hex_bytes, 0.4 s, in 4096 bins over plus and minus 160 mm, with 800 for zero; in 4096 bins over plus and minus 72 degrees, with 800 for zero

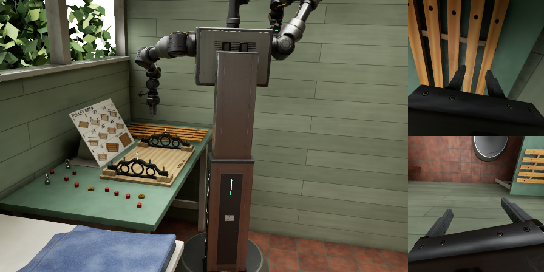R 429 78 2096, 0 100 0, -100 0 -7, 110. L -328 540 2203, 1 100 0, 26 0 96, 45. Base. Camera 642, 1 30 96, 100 -3 0

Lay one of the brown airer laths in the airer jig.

8008008008008008000009FD70A9F97F97FE79B979800800800
